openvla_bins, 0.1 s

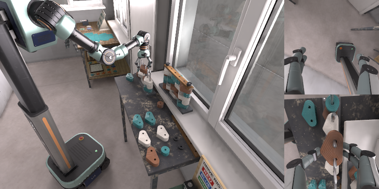R 11 -204 1265, 1 78 62, 95 -20 24, 52, tips 0 -36 145, 12 33 146, -12 33 147. L -619 -408 1483, 0 78 62, 78 39 -49, 126, tips 0 75 145, 12 -74 147, -12 -74 147. Base. Camera 782, 0 -78 -62

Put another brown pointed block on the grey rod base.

128 134 133 128 128 128 75 128 128 128 128 128 128 128 128 128 128 128 128 128 128 128 255 128 128 128 128 128 128 128 128 128 128 128 128
